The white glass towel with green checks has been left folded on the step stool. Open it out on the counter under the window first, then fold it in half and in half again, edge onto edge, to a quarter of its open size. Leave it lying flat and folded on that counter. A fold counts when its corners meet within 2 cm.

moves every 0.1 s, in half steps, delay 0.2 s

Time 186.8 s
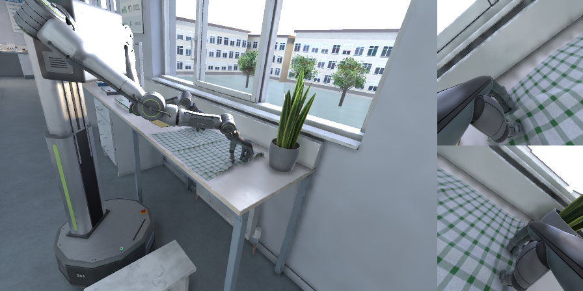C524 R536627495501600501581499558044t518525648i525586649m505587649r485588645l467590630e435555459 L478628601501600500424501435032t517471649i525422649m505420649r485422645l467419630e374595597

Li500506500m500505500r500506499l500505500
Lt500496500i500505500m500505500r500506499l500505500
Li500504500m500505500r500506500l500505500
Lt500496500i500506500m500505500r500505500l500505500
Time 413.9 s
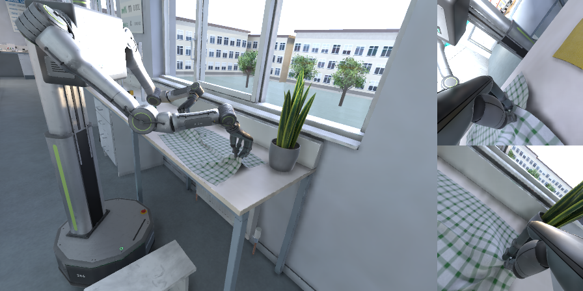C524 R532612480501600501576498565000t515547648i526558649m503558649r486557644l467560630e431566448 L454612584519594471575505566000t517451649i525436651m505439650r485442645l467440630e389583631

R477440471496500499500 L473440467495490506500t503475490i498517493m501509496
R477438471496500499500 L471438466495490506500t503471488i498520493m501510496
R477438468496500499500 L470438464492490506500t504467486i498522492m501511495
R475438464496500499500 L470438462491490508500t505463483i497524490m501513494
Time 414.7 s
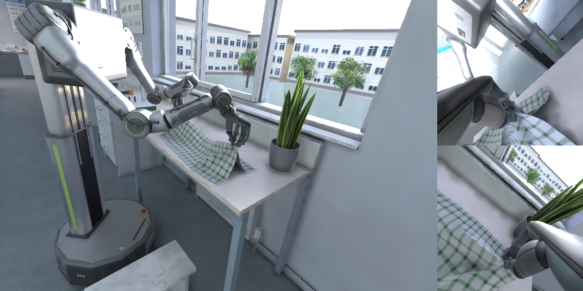C524 R525592469504600496576500565000t515547648i526558649m503558649r486557644l467560630e428569441 L444592572515593466567516573000t517450649i527438650m506440650r485442645l467440630e389581634

R472438443 L468440442484496513500t505458478i497526488
R472438443494500498500 L467440443484496513500t505456477i497528488m497514492
R472438443 L465440442484498513500
R471438444496500499500 L465440442483498514500t505457477
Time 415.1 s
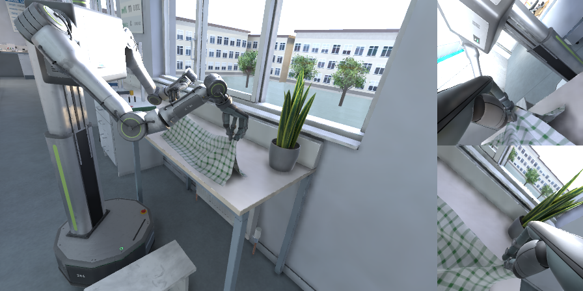C524 R521581460507600493576499565000t515547648i526558649m503558649r486557644l467560630e427569433 L439582562509590458563527573000t518450649i525436651m502442650r485442645l467440630e391582632

R471440442497500497500 L465442439483498514500t505456477
R469448437495498496500 L463450438483498514500
R464458434 L460458435484498513500
R460468430497500497500 L457468430484498513500t504459479i496526488
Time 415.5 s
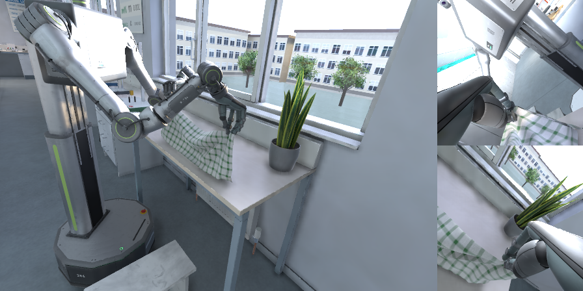C524 R516571450509599491576499565000t515547648i526558649m503558649r486557644l467560630e428566424 L433571551503586450559539571000t519450649i526436651m502442649r485443645l467440630e393584626

R458476426 L454476427483500514500t503466485i497522491m503508496
R458480423498500499500 L452482426483500514500t502474490i497518493m503506497
R456482422497500500500 L452484426483500514500t502478492i498517494m503506497
R457486427 L452488429483500514500m502506497
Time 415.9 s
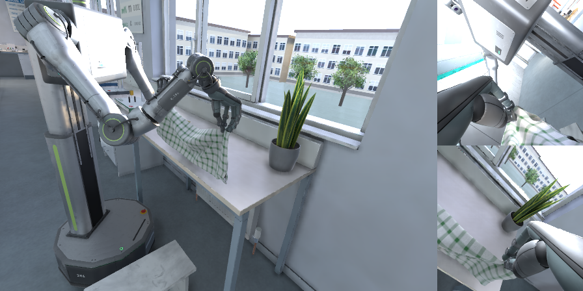C524 R510565437511599489576499565000t515547648i526558649m503558649r486557644l467560630e424565411 L425566538496581442555550567000t517450649i524435651m503442649r485443645l467440630e393590614

R457488433497500500500 L454492436484500513500
R459496440 L457496446485500511500
R461498450 L460500454488500511500t502473489i498519493m501507496
R470502464500500500500 L469502469491500508500t502474489
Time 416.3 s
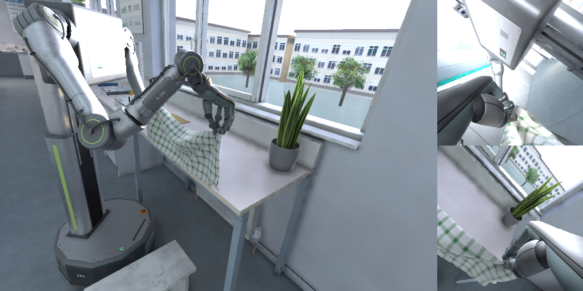C524 R502563424511599487576500565000t515547648i526558649m503558649r486557644l467560630e418563397 L417564525490574434550561561000t519450649i525435651m504442650r485443645l467440630e386597594

R480500478 L478504479493500505500t501477491i499517494m501506497
R489500491 L488502493t502475490i500518493m501507496
R494498498 Lt501477491i500517494m501506497
Lt501477491
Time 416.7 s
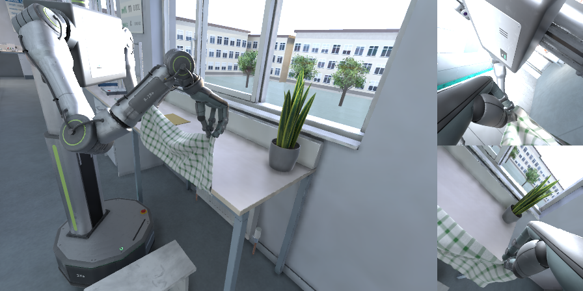C524 R498564417511599487576500565000t515547648i526558649m503558649r486557644l467560630e411562388 L412564519487570430547566558000t519451649i525436651m505442650r485443645l467440630e378600581

hold
hold
hold
hold
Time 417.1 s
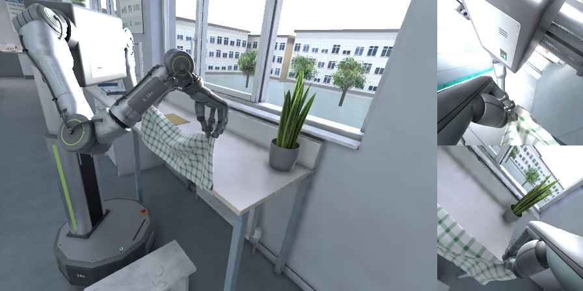C524 R498564417511599487576500565000t515547648i526558649m503558649r486557644l467560630e411561387 L412564519487570430547567558000t520451649i527436651m505441650r485443645l467440630e377600580

R498498506
R499498507 L498500506
hold
hold
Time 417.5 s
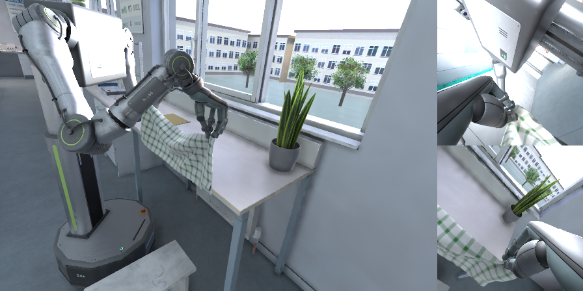C524 R497564417511599487576500565000t515547648i526558649m503558649r486557644l467560630e411561387 L412564519487570430547567558000t520451649i527436651m505441650r485443645l467440630e377600579

L497498503
hold
hold
hold
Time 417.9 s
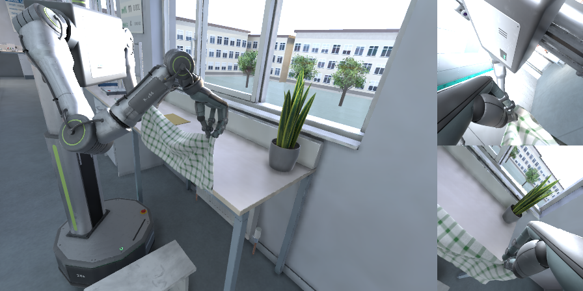C524 R498564418511599487576500565000t515547648i526558649m503558649r486557644l467560630e411562388 L412564519487570430547567558000t520451649i527436651m505441650r485443645l467440630e376600580

hold
hold
hold
hold
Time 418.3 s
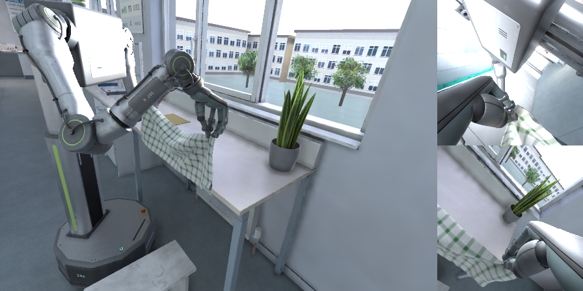C524 R498564418511599487576500565000t515547648i526558649m503558649r486557644l467560630e411562388 L412564519487570430547567558000t520451649i527436651m505441650r485443645l467440630e377600580

hold
hold
hold
hold
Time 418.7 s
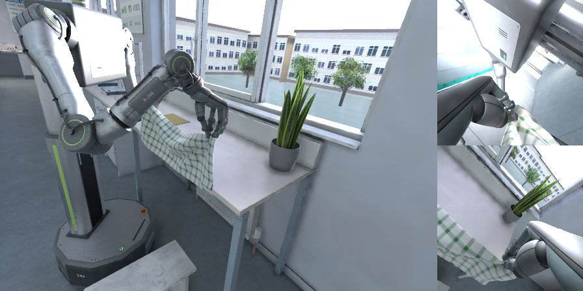C524 R498564418511599487576500565000t515547648i526558649m503558649r486557644l467560630e411562388 L412564519487570430547567558000t520451649i527436651m505441650r485443645l467440630e377600580

hold
hold
hold
hold
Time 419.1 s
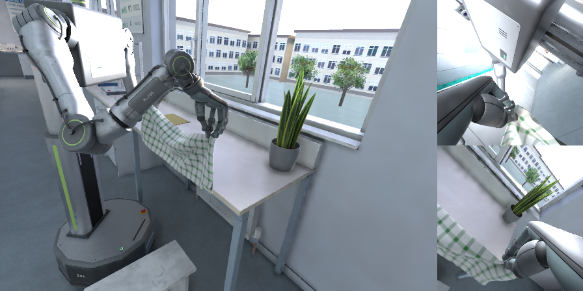C524 R498564418511599487576500565000t515547648i526558649m503558649r486557644l467560630e411562388 L412564519487570430547567558000t520451649i527436651m505441650r485443645l467440630e377600580

hold
hold
hold
hold
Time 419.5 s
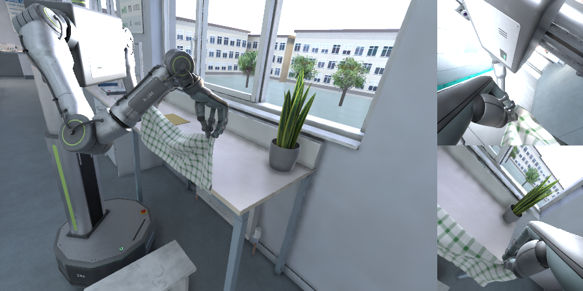C524 R498564418511599487576500565000t515547648i526558649m503558649r486557644l467560630e411562388 L412564519487570430547567558000t520451649i527436651m505441650r485443645l467440630e377600580

hold
hold
hold
R497506503498500499500 L496508505
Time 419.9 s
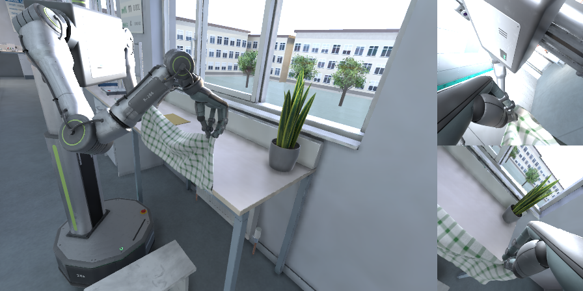C524 R498564418511599487576500565000t515547648i526558649m503558649r486557644l467560630e411562388 L412564519487570430547567558000t520451649i527436651m505441650r485443645l467440630e377600580

R500518503 L496520507
R500538503497500497500 L495540509498498499500
R503552503495500496500 L495556512497496497500
R505566504495500496500 L496568515498494493500
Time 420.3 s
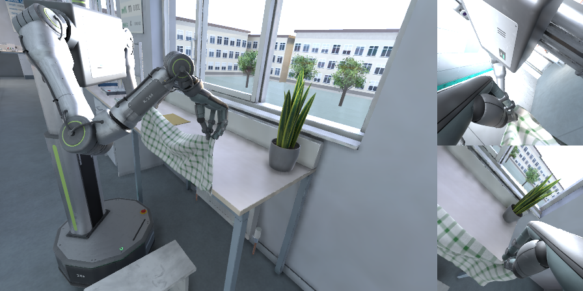C524 R498566418511598487576500565000t515547648i526558649m503558649r486557644l467560630e410563388 L412566520487570430547567558000t520451649i527436651m505441650r485443645l467440630e375601580

R505570504494500495500 L499572517499492489500t500475490i496518493m500507496
R506570505 L502570520499492486500
R505566507495500496500 L503566518500490484500t501471487i496520492m500508495
R505552507495500496500 L503552515500492487500t502467485i497523491m501509495
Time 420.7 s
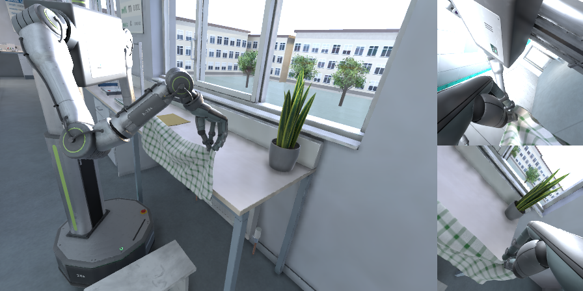C524 R499578418514598484576500565000t515547648i526558649m503558649r486557644l467560630e407569393 L412578522493569428548566558000t520450649i526435651m505442650r485443645l467440630e365602582

R502536504 L504538511501494490500t503464483i498525490m502510495
R500518503 L502520507t504460480i497527488m502510494
Lt501466485i493521491m501509495
Lt501474489i496518493m500507496
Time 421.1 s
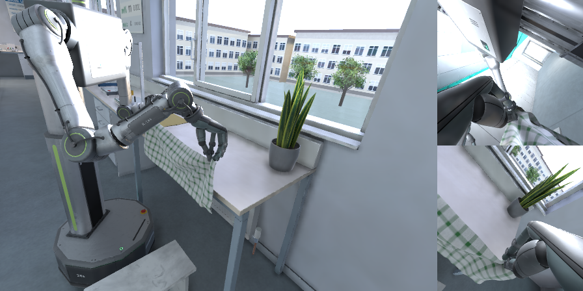C524 R500587418515597482576500565000t515547648i526558649m503558649r486557644l467560630e403575398 L413587524501569428550562560000t520450649i529437651m505442650r485443645l467440630e357602585

Lt503479492i500518494m501506498
hold
hold
Lt499477491
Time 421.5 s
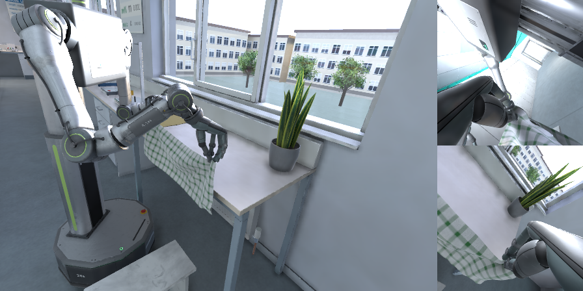C524 R500588418515597482576500565000t515547648i526558649m503558649r486557644l467560630e403575398 L413588524501569428550562561000t521450649i527435651m504443649r485443645l467440630e356602586

hold
hold
hold
hold
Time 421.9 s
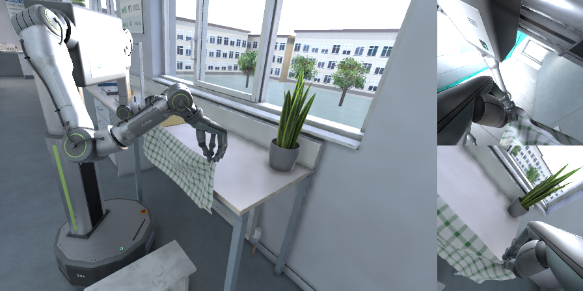C524 R500588418515597482576500565000t515547648i526558649m503558649r486557644l467560630e403575398 L413588524501569428550562561000t521451649i528435651m504444649r485443645l467440630e356602585

hold
hold
hold
hold
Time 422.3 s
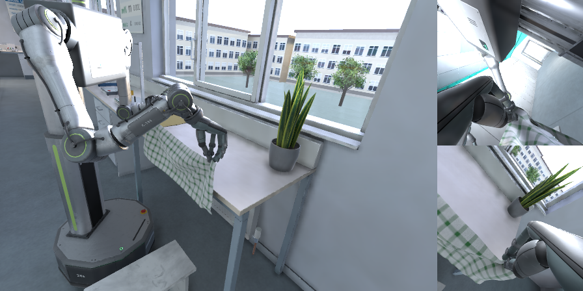C524 R500588418515597482576500565000t515547648i526558649m503558649r486557644l467560630e403575398 L413588524501569428550562561000t521451649i528435651m504444649r485443645l467440630e356602585

hold
hold
hold
hold
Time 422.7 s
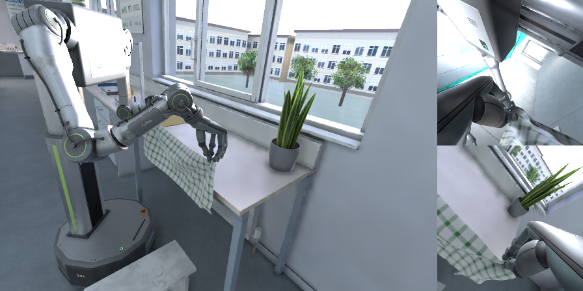C524 R500588418515597482576500565000t515547648i526558649m503558649r486557644l467560630e403575398 L413588524501569428550562561000t521451649i528435651m504444649r485443645l467440630e356602585

hold
hold
hold
hold
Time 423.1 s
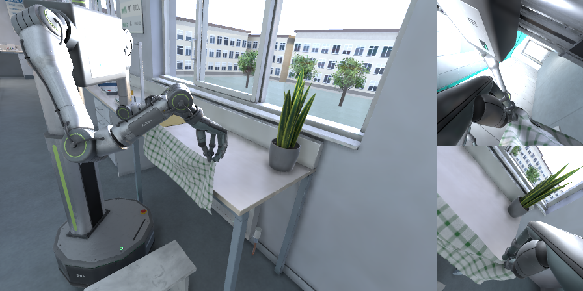C524 R500588418515597482576500565000t515547648i526558649m503558649r486557644l467560630e403575398 L413588524501569428550562561000t521451649i528435651m504444649r485443645l467440630e356602585

hold
hold
hold
hold
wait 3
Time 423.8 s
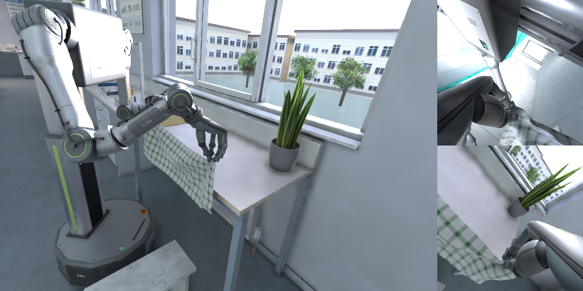C524 R500588418515597482576500565000t515547648i526558649m503558649r486557644l467560630e403575398 L413588524501569428550562561000t521451649i528435651m504444649r485443645l467440630e356602585

R499498502
R502504504 L501504506503498497500
R506512508 L505514509504498495500
R516526516500500497500 L513528516508498491500
R522538521 L519540521510500488500
R528550526498500499500 L525548526514498483500
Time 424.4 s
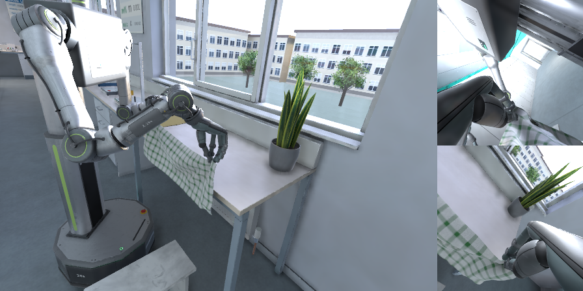C524 R501589419515597482576500565000t515547648i526558649m503558649r486557644l467560630e403576399 L414589525503570429551560562000t521451649i528435651m504444649r485443645l467440630e356602586

R529554527497500497500 L528552532517498483500
R532554530 L531552534518498484500t500472489i496519493m501506497
R534552531 L534550534521498484500t501468487i496522492m501507496
R538548532 L536548535523498485500t501464484i496524490m502508495
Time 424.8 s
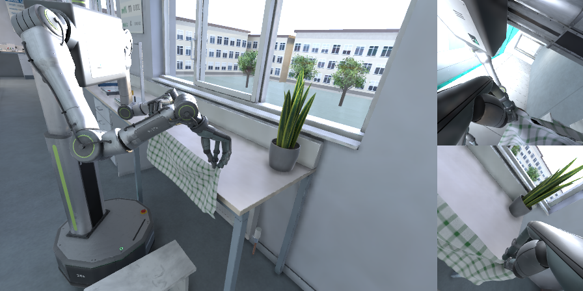C524 R506597423516597481576500565000t515547648i526558649m503558649r486557644l467560630e404578406 L418597529509575434555551566000t521451649i528435651m504444649r485443645l467440630e357601590

R539546535 L539544535526498485500t502461481i494525489m502509495
R541542535 L540542536527500486500t502458478i491526488m502510494
R540542536 L542542537529500487500t504457477i495530487
R540540536 L543540539529500487500
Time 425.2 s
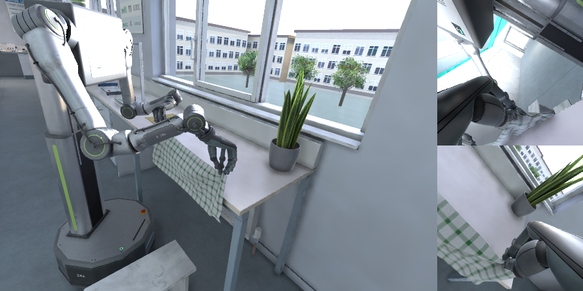C524 R513607428516597481576500565000t515547648i526558649m503558649r486557644l467560630e407580414 L425607535517582445558537573000t519449649i527435651m505443649r485443645l467440630e360601594

R540538536 L542538537527498489500
R542534537 L543534539523500491500
R543532536 L546530538521500494500
R543528539498502496500 L546528541518500497500
